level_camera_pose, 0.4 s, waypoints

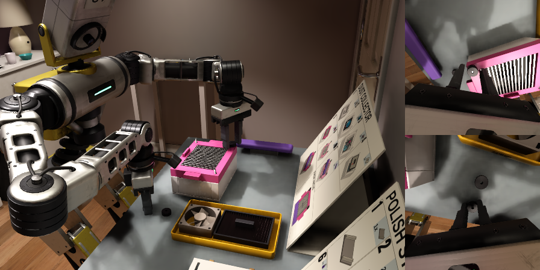R -171 537 726, 0 100 0, 15 0 -99, 22. L 62 452 904, 0 100 0, -80 0 -60, 36. Base. Camera 1351, -2 43 90, 100 6 0
R457634431500600500515500401022 L515613476500600500420500440036 B500500500

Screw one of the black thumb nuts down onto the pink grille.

R457634431500600500515500401018 L516613476500600500422500438036
